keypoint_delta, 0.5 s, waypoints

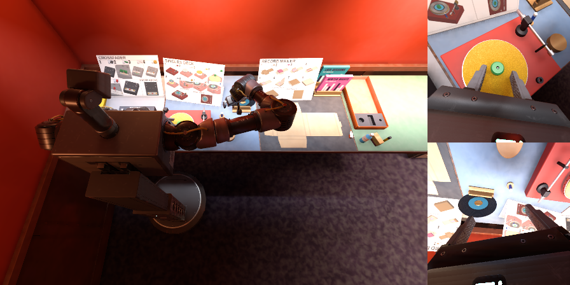R 112 1009 710, -3 93 36, -93 10 -34, 110. L -254 1134 648, 46 76 46, 70 0 -71, 52. Base. Camera 1273, -1 91 41, 100 1 0

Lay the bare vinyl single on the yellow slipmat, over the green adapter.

R512493517430508477568500497 L480502463499500500499500500 B500500500
